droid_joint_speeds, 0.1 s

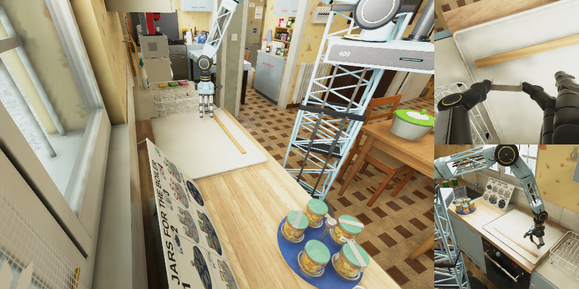R joints 92 68 8 89 -19 25 -102, 103 -701 69, 0 0 -100, 87 49 0, 58, tips 0 -42 175, 30 104 173, 0 39 178, -30 104 173. Torso joints 874. Camera 1113 -154 589, -75 -34 -57, -43 90 2

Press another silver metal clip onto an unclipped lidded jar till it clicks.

[-0.27, -0.28, -0.07, 0.61, -0.06, -0.34, 0.16, 0.72, 0.000, 0.000, 0.000, 0.000, -0.016, 0.003, 0.000, 0.000, 0.000, 0.000, 0.000, 0.000, -0.001]
